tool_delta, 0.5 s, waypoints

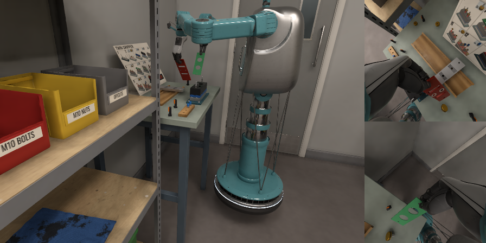R 135 156 1635, -16 88 -45, 29 48 83, 0, tips 15 43 122, 24 48 125, 6 49 125. L -13 166 1332, 14 81 57, 25 -58 77, 0, tips 13 -42 123, 20 -52 125, 5 -52 125. Base. Camera 1210, 1 37 93, 100 -3 0

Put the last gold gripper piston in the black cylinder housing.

R536493483504499499500t504522490i494484491m497481486 L533452488472506492500t503474487i500517492m500517489 B500500500
